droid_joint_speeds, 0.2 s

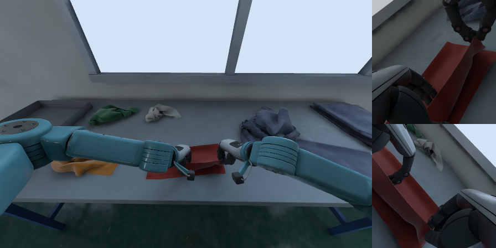R joints 59 49 -56 136 36 -83 52, 469 -143 54, 8 3 -100, 94 34 8, 0, tips 14 45 122, 22 54 125, 5 54 124. L joints 95 26 -100 121 40 -71 89, 465 2 23, -4 -12 -99, -95 31 0, 39, tips 15 -20 124, 21 -74 125, 4 -74 125. Torso joints 204. Base. Head 0 40. Camera 198 0 467, 77 0 -64, 0 -100 0

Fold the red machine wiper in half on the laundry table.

[0.00, 0.00, 0.00, 0.00, 0.00, 0.00, 0.00, 1.00, 0.000, 0.000, 0.000, 0.000, 0.000, 0.000, 0.000, 0.000, 0.000, 0.00, 0.02, 0.00, 0.02, -0.01, 0.00, 0.00, 0.59, 0.000, 0.000, 0.000, 0.000, 0.000, 0.000, 0.000, 0.000, 0.000, 0.000, 0.000, 0.000, 0.00, 0.00, 0.00]
